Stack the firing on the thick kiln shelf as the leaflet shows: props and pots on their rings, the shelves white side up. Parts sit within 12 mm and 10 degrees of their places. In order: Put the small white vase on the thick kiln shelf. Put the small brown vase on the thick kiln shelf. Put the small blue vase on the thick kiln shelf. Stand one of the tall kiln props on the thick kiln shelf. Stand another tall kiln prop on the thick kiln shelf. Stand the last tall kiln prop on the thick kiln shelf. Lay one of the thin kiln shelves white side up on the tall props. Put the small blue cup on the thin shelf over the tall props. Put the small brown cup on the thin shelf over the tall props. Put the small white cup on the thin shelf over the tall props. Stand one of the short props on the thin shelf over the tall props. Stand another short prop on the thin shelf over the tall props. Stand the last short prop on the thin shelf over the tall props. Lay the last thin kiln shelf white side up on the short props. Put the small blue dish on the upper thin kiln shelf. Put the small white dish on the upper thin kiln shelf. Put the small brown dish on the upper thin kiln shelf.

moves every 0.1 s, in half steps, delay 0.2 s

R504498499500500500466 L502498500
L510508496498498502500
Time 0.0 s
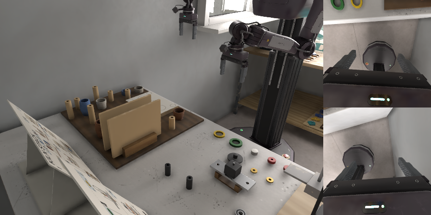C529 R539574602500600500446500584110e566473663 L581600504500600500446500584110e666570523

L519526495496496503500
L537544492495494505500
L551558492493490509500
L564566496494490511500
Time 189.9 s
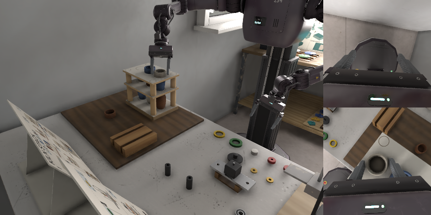C529 R497596510493586450401500513064e529531613 L626659499471596500433480571110e727575499

hold
R502480502500500502512
R500460502
R496442503502500500500
R491436505504498499500
R473446510504494499500
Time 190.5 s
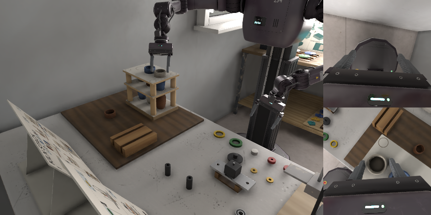C529 R497592510493586450401499513064e529530614 L626659499471596500433480571110e727575499

R454468517506492499500
R433490527510490498500
R420504533512488500500e487472454 Le498502498
R416510533512488500500e488462449
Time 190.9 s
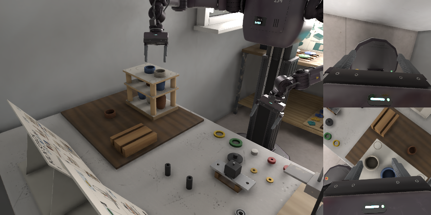C529 R491581513495588453400500510076e528526611 L626659499471596500433480571110e727575499

R420510533512490500500e490460437
R434512531512492500500e494464434
R447510524509492503500e497472442
R464506518507494503500e499482456
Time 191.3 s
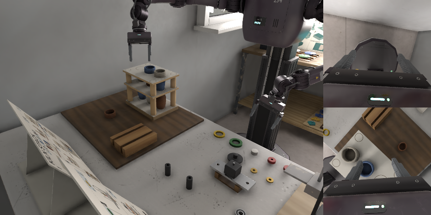C529 R472583520500592461400501500076e525519599 L626659499471596500433480571110e727575499

R480504511e499492470
R493502505e500500484
Re500498490
hold
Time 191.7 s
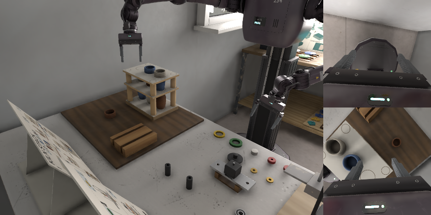C529 R463585524501594465400500496076e525515590 L626659499472596500433480571110e727575499

hold
hold
hold
hold
R504498501
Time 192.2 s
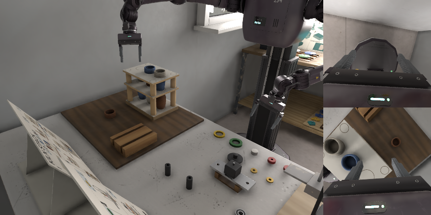C529 R463586524501594465400500496076e525514590 L626659499471596500433480571110e727575499

hold
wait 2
B503500500
B512500500
B523500500
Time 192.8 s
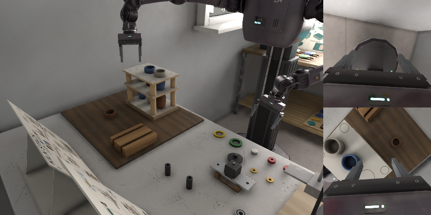C529 R463586524501594465400500496076e525514590 L626659499471596500433480571110e727575499

B534500500
B542500500
R499502496 B546500500
B545500500
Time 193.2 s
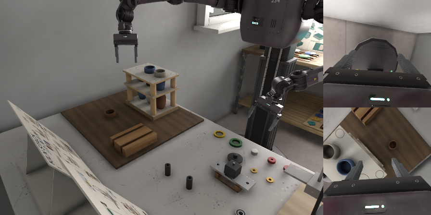C529 R456585519501594465400499496076e518515583 L619659494471596500433480571110e720575493

B541500500
B534500500
B524500500
B512500500
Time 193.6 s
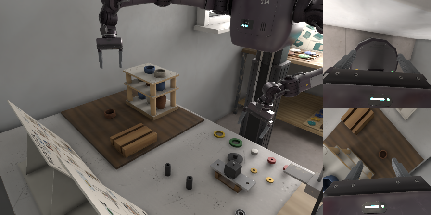C529 R440586505501594465400500496076e502515571 L603659480472596500433480571110e705575480

hold
hold
hold
hold
